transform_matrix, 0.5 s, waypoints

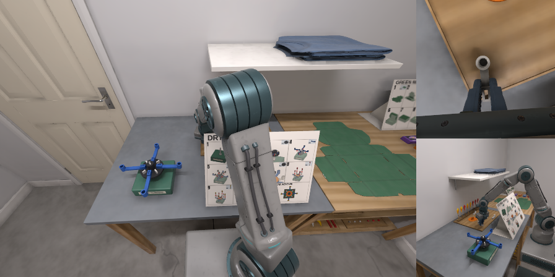R 543 119 52, 20 -7 -98, -33 -94 0, 12. Base. Camera 5 146 616, 72 -4 -69, -5 -100 0
matrix: 0.921 -0.331 0.203 0.543 -0.323 -0.943 -0.073 0.119 0.215 0.001 -0.977 0.052; gripper: 0.012
base: 0.000 0.000 0.000

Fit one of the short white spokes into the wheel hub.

matrix: 0.975 0.129 0.183 0.496 0.128 -0.992 0.020 0.257 0.184 0.004 -0.983 0.135; gripper: 0.007
